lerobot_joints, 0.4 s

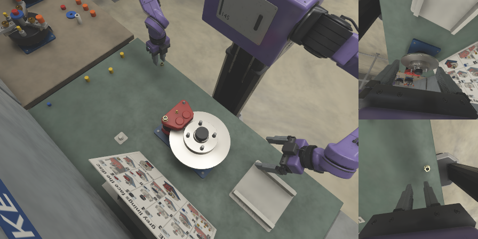R joints 131 58 12 143 -97 -56 9, 285 -252 88, 0 1 -100, -100 8 0, 30. L joints 123 117 51 123 -44 -88 -44, 354 351 199, 16 -62 -77, 97 25 0, 94. Torso joints 846. Base. Camera 735 280 888, -34 -28 -90, -71 70 5
{"right_j1.pos": 131.0, "right_j2.pos": 57.6, "right_j3.pos": 11.8, "right_j4.pos": 142.6, "right_j5.pos": -97.1, "right_j6.pos": -56.4, "right_j7.pos": 8.5, "right_grip.pos": 32, "left_j1.pos": 122.7, "left_j2.pos": 117.2, "left_j3.pos": 51.0, "left_j4.pos": 122.9, "left_j5.pos": -43.9, "left_j6.pos": -88.2, "left_j7.pos": -44.4, "left_grip.pos": 100, "t1.pos": 846.4, "forward.pos": 0.0, "left.pos": 0.0, "turn_left.pos": 0.0}

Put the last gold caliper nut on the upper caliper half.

{"right_j1.pos": 126.8, "right_j2.pos": 60.0, "right_j3.pos": 5.7, "right_j4.pos": 142.1, "right_j5.pos": -109.9, "right_j6.pos": -53.4, "right_j7.pos": -7.7, "right_grip.pos": 32, "left_j1.pos": 122.7, "left_j2.pos": 117.3, "left_j3.pos": 50.9, "left_j4.pos": 123.0, "left_j5.pos": -44.1, "left_j6.pos": -88.1, "left_j7.pos": -44.4, "left_grip.pos": 100, "t1.pos": 847.4, "forward.pos": 0.0, "left.pos": 0.0, "turn_left.pos": 0.0}
